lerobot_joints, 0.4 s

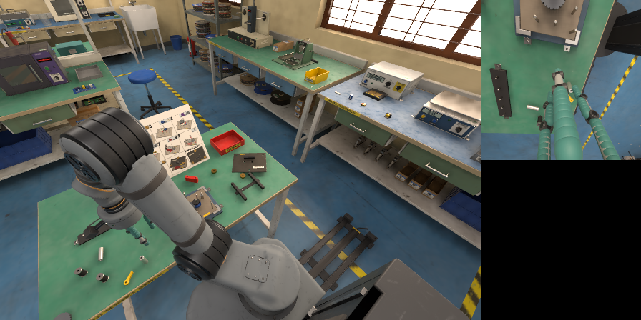R joints -38 9 16 129 -11 41 55, 425 227 103, 0 -1 -100, -60 -80 1, 52. Torso joints 727. Base. Camera 5 122 762, 56 -40 -72, -58 -81 0
{"j1.pos": -37.7, "j2.pos": 8.8, "j3.pos": 16.4, "j4.pos": 128.7, "j5.pos": -11.1, "j6.pos": 41.0, "j7.pos": 55.4, "grip.pos": 41, "t1.pos": 726.9, "forward.pos": 0.0, "left.pos": 0.0, "turn_left.pos": 0.0}

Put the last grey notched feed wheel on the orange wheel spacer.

{"j1.pos": -46.9, "j2.pos": 4.7, "j3.pos": 23.7, "j4.pos": 118.6, "j5.pos": -11.3, "j6.pos": 43.6, "j7.pos": 63.4, "grip.pos": 44, "t1.pos": 726.9, "forward.pos": 0.0, "left.pos": 0.2, "turn_left.pos": 0.0}
